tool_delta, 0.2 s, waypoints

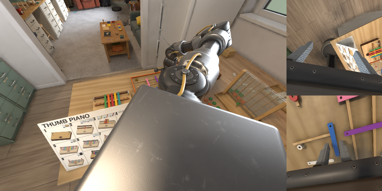R 162 639 619, -9 100 -2, -23 0 97, 26. L -568 222 59, 0 100 0, 41 0 91, 110. Head -66 52. Camera 1471, 0 79 62, 100 0 0

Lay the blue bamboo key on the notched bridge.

R500500500500500500500 L500500500 E501500
